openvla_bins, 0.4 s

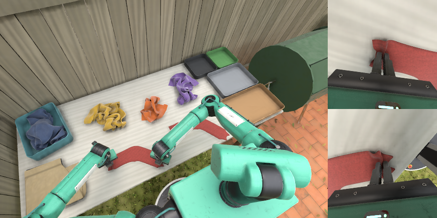R -19 313 1046, -2 53 85, 91 35 -20, 6. L -316 321 1034, -2 53 85, 85 -44 30, 6. Base. Camera 1067, 2 -53 -85

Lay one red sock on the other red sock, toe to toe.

125 127 128 128 128 128 2 132 127 129 128 128 128 16 128 128 128
